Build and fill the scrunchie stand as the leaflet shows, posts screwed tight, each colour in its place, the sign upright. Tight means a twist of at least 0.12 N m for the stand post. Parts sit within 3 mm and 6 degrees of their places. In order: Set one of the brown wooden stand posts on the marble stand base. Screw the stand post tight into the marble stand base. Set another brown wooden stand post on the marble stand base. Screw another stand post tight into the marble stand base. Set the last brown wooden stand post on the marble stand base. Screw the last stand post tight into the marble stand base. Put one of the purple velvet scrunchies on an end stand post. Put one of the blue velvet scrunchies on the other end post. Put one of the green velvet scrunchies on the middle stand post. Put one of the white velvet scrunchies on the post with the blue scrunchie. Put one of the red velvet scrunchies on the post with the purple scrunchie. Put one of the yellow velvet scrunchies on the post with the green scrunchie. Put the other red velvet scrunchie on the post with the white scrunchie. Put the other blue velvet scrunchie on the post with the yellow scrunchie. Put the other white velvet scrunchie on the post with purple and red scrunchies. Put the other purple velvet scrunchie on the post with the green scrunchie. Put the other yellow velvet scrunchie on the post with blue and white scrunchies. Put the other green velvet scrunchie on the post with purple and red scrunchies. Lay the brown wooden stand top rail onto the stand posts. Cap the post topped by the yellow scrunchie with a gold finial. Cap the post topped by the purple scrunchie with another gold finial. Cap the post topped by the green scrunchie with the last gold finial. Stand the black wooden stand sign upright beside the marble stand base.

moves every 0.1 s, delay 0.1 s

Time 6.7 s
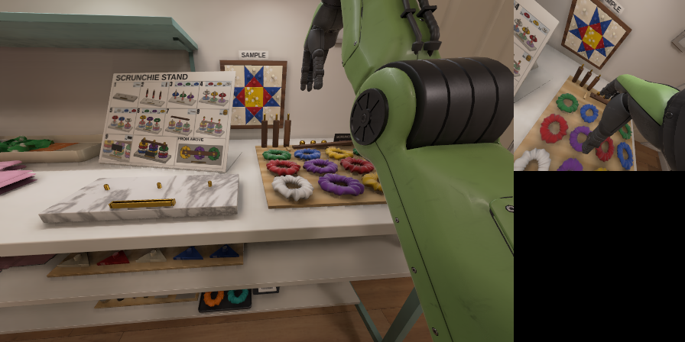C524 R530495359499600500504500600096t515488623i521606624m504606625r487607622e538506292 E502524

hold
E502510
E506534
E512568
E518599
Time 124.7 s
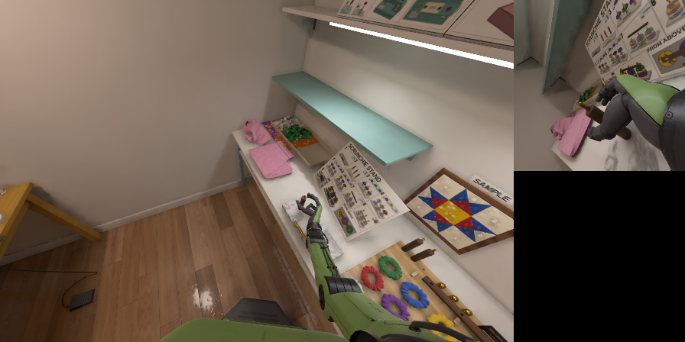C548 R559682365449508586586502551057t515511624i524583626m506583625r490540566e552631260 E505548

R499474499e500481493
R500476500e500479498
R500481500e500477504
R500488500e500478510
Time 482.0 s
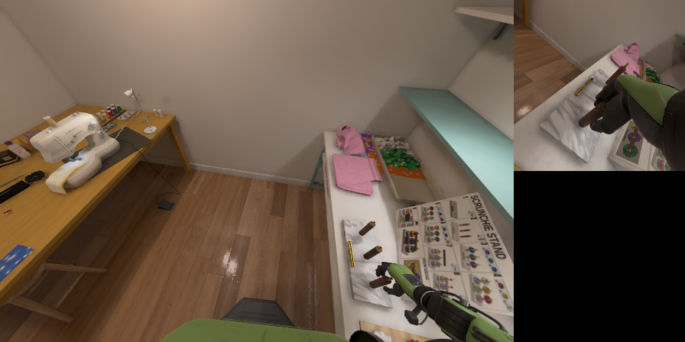C548 R612679278500600502507498600023t516530623i523567625m506568624r490541565e619578203 E505548

R499499501498517500500t500494501i500503500m500498501
R499500501499519500500t501506498i499496499m500498499r500499500
R500500500499519500500t502523493i499488497m500490496r500500497
R500499500500518500500t504536485i498480494m499484493
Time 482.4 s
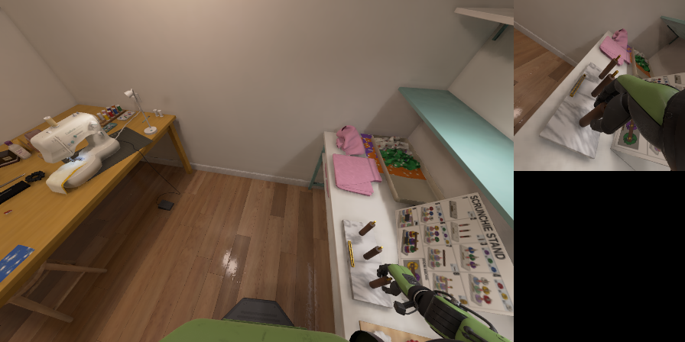C548 R612679278500600500531500595020t515529624i523564625m506564625r490540566e617582201 E505548

R500499500500518500500t505539481i497479492m499483492r500500497
R500498501500519500500t505534484i497481493m500486494r500500497
R500498500500519500500t504531487i497483494m500489495
R501498500500518500500t504526490i497486495m501491496r500500497
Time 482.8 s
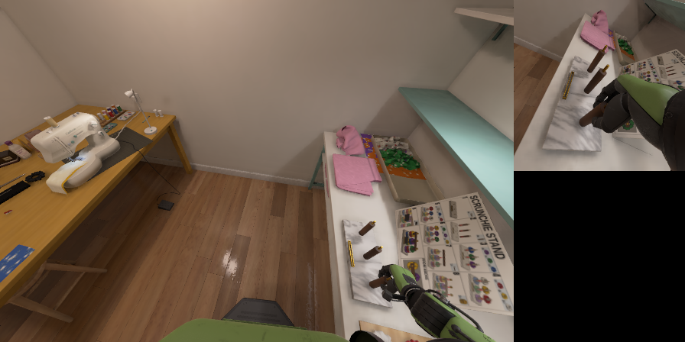C548 R612679278500600500556500583015t515532623i525562625m506560624r490540562e613588198 E505548

R500498500500518499500t503520493i497489496m500494497r500500497
R500498500500519499500t503514496i497492498m500497499
R500498501500519500500t502510497i498494498m500499500r500501497
R500498501500519500500t502507498i498495498m500501500
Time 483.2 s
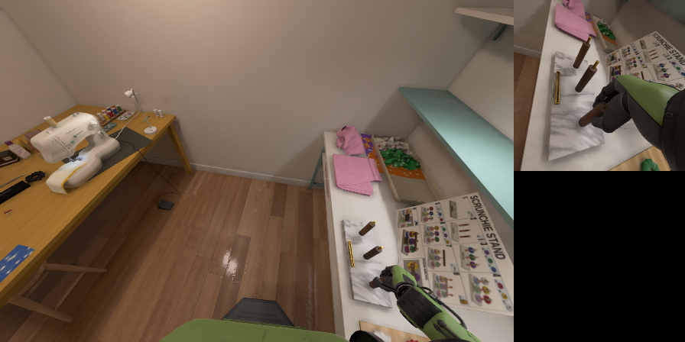C548 R612679278500600501577500564016t515531624i525563625m506561624r490540559e607597197 E505548

R500498500500518500500t502505499i499496499
R500498500500518500500m500501500r500501499
R500499500500519500500t503509498i499495499m500499500r500501500
R499499500500519500500t503513496i498493498m500497499
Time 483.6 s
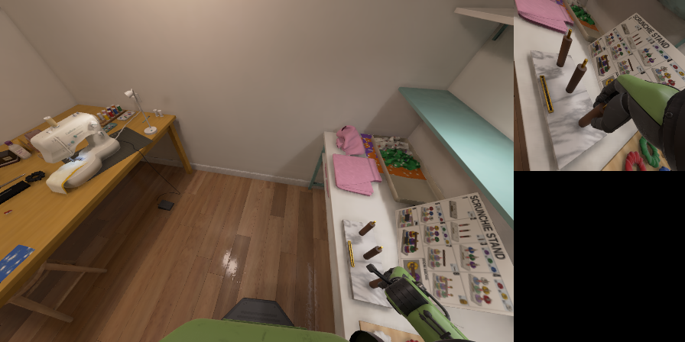C548 R613678278500600501591500541018t515529624i524563625m506562624r490542557e602605198 E505548

R499499500500519500500r500501500
R500499500500518500500i499492498m500496499r500501499
R500499500499518500500t503512497m500497499
R500499500499519500500t503513497
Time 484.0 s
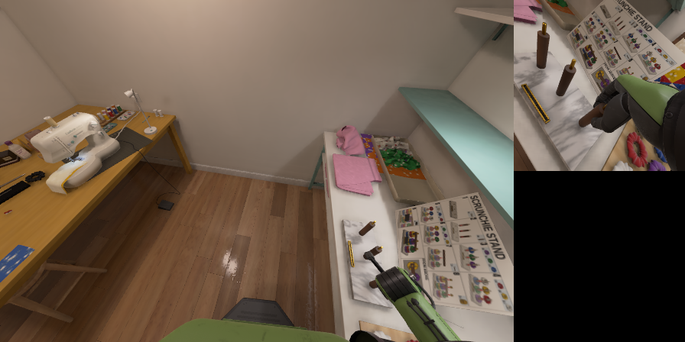C548 R613678278499600501599501515017t515530624i524563626m506561624r490543556e597612202 E505548

R499499500500519500500t503512497
R499499500500518500500t503511497i498494498m500499500
R500499500500518500500t503509498
R500499501500519499500t503507498i499495498m500501500
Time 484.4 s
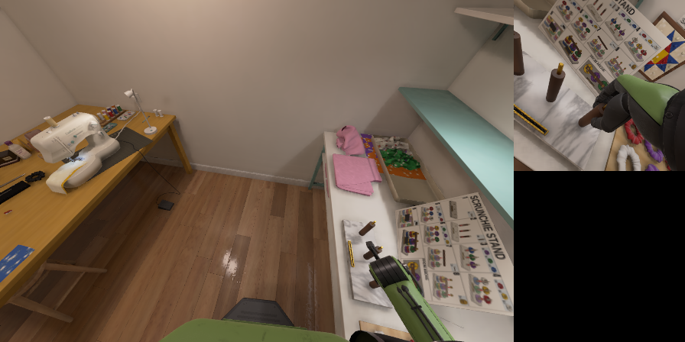C548 R612678278499600501599501487017t515530624i524563626m506561624r490543556e593618207 E505548

R499499501500519499500t502506499i499496499r500499501
R499499500499519499500r500499502
R499499500499518499500t502507498r500499503
R500499500499514499500t502508498m500499500r500500502
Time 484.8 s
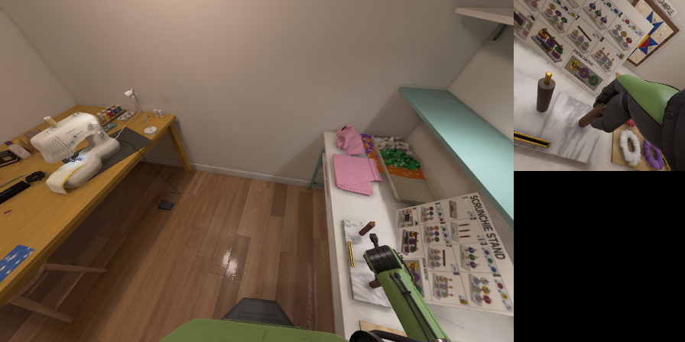C548 R612678278500600500592500460018t515530625i524563626m506562624r490542557e589622214 E505548

R500499500500510499500t502507498
Rt503508498i499495498
Rr500500499
hold
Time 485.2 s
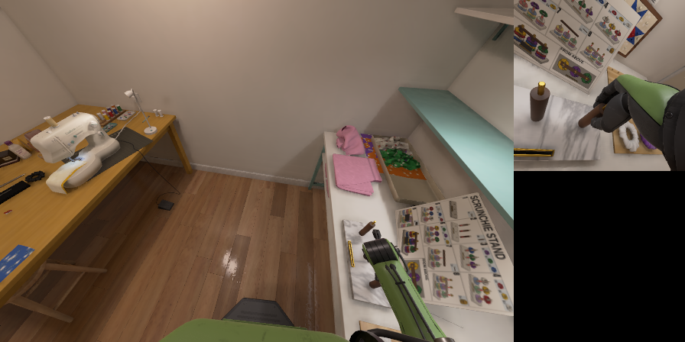C548 R613678278501600500586499449018t515530624i523563626m506562625r490542559e588623216 E505548

Rt502509498i499495499
Rt502507498i500496499
Rt501502500i500498500
Rt500499500i500501500m500501500
Rt500498500i500502500m500503500
Rt500497500i500504500m500504500
Rt500496500i500505500m500505500
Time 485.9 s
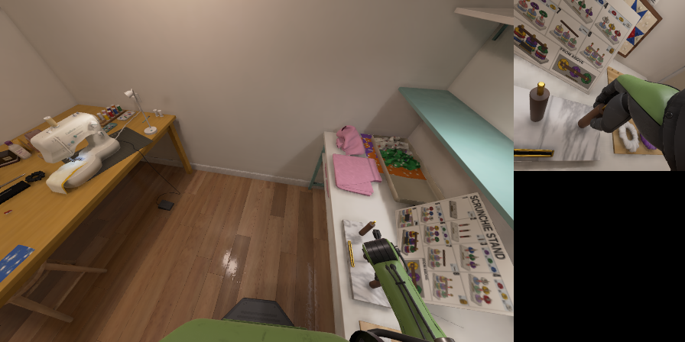C548 R613678278502600500586499450022t515527625i524564626m506563625r490542558e588623216 E505548

Rt500492500i500509500m500509501r500499504
Rt500494500r500499505
Rr500498506
Rm500502500r500499505
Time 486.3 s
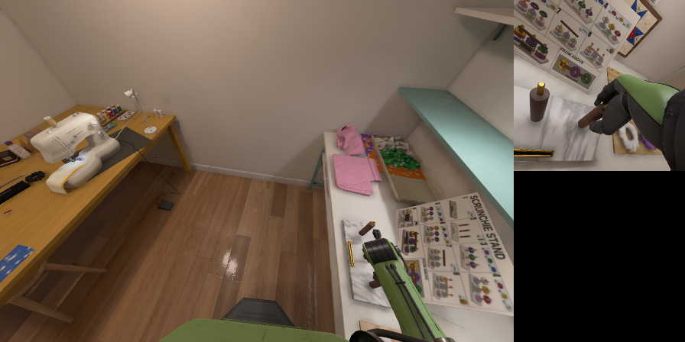C548 R613678278502600500586499450037t515521625i524573626m506572625r490541562e588623216 E505548

hold
Rm500501500
hold
R500500500500497500500
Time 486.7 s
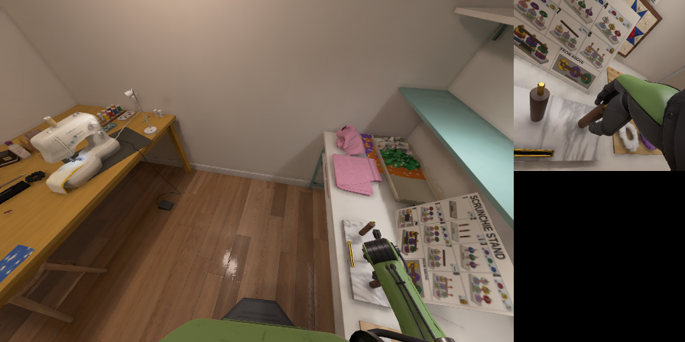C548 R613678278502600500586499450039t515520625i524574626m506574625r490540566e588623216 E505548

R500500500500492501500
R500500500500487501500
R500500500500482501500
R500500499500480501500
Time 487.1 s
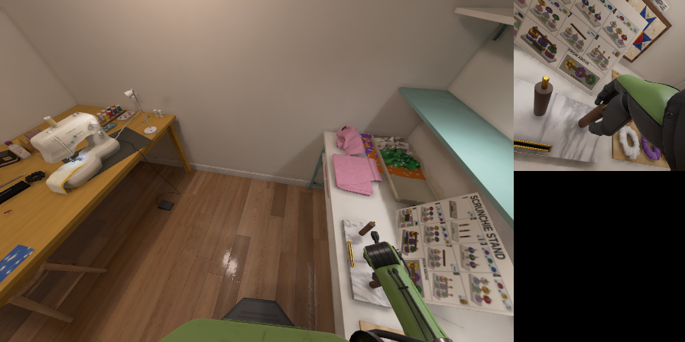C548 R613678278500600500594500466039t515520625i524574626m506574626r490540566e590621212 E505548

R500500499501480501500
R499500500501480500500
R500500501500480500500
R500500501500480500500
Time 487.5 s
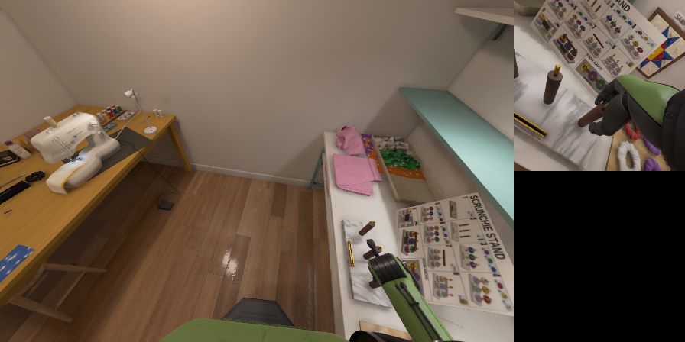C548 R613678278499600500600501495039t515520625i524574626m506574626r490540566e594616205 E505548

R500500501500480500500
R500501500501480500500
R500501500501480500500
R500500500500480499500
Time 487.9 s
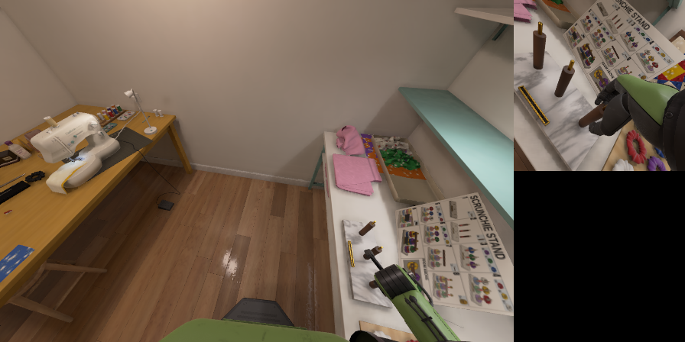C548 R613678278500600501597500525039t515520625i524574626m506574626r490540566e599609200 E505548

R499500500500481499500
R499500500501481500500
R499500500501480500500
R500500500500480500500
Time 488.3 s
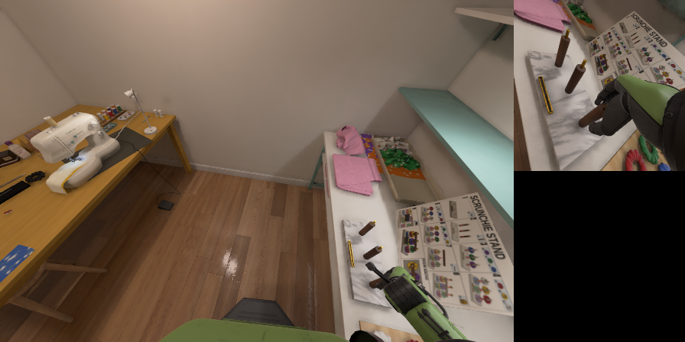C548 R612678278500600501586499552039t515520625i524574626m506574626r490540566e605600197 E505548

R500500500500480500500
R500500500500480500500
R500500500500480500500
R500500500500480500500
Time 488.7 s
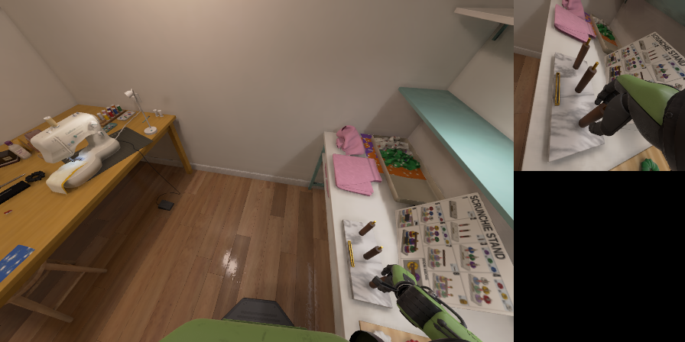C548 R612678278500600501567500575039t515520625i524574626m506574626r490540566e611591197 E505548

R500500500499480500500
R500501500499481500500
R499501500500481501500
R499500501500480501500
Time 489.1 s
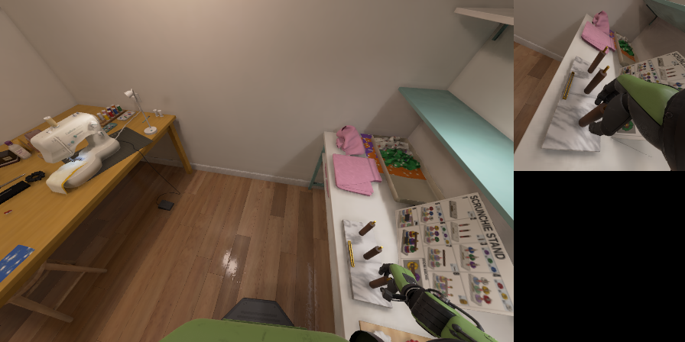C548 R612678278500600500542500591039t515520625i524574626m506574626r490540566e616583200 E505548

R500500500500480500500
R500500500500480500500
R500500500501481500500
R500500500501485500500
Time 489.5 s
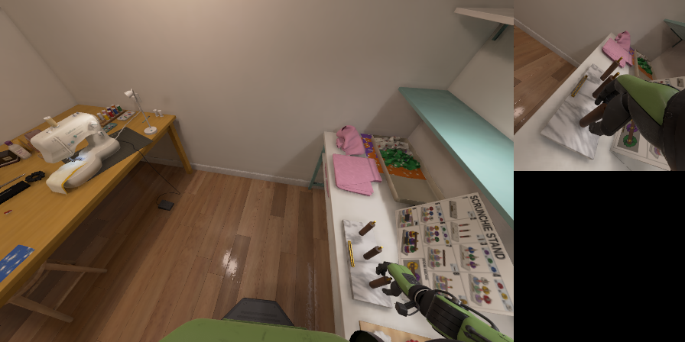C548 R612678278500600500514500599039t515520625i524574626m506574626r490540566e620577204 E505548

R500499500501489500500
hold
R500500500
hold
